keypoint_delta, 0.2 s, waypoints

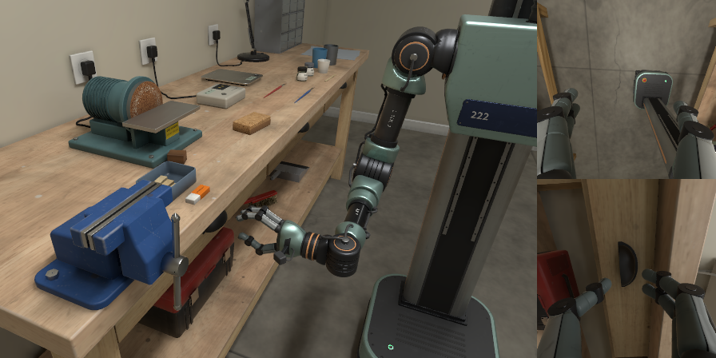R -35 533 730, -92 0 39, 0 -100 0, 42, tips 0 -30 146, 12 29 147, -12 29 147. L 781 189 485, 0 100 0, -92 0 38, 126, tips 0 75 145, 12 -74 147, -12 -74 147. Camera 577, 2 48 88, 100 -4 0

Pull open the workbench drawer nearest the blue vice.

R480501507500504500500495500t500500500i500500500m500500500 L500500500499500500499500500
